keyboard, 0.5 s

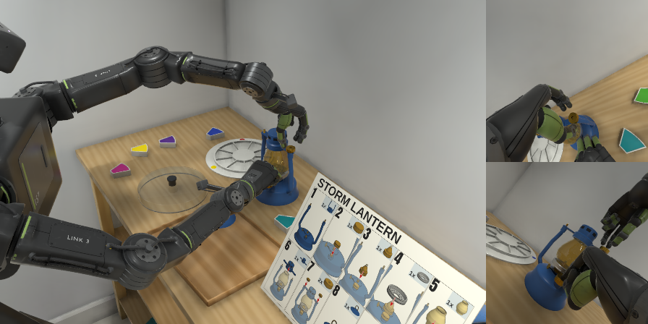R 52 801 1185, 39 72 58, 41 -70 59, 0, tips 21 44 81, 17 46 124, 6 44 74, -10 40 66, -22 38 60. L 112 665 1174, 0 100 0, -78 0 -63, 34, tips 15 -22 124, 24 -71 125, 6 -72 125, -10 -40 66, -21 -39 59. Base. Camera 870, -1 53 85, 100 2 0

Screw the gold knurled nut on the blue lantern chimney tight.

L> f5 q9 thumb 0 4 1 index 0 -3 1 middle 0 -1 1 little 0 0 2
